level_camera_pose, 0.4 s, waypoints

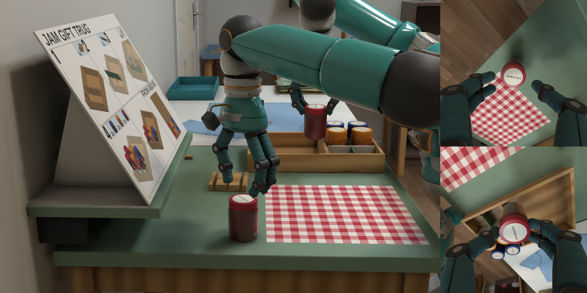R 212 279 1198, 6 98 19, -90 -3 43, 39, tips 0 -28 144, 12 29 146, -12 28 146. L 33 323 857, 0 100 0, -66 0 75, 57, tips 0 37 145, 12 -36 147, -12 -37 146. Base. Camera 427, 0 29 96, 100 1 0
R553570549506598519410497543039t500500500i500500500m500500500 L508581464500600500434500575057t500500500i500500500m500500500 B500500500

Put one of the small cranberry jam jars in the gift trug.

R568575551506598518410498543024t500529489i500475492m500476492
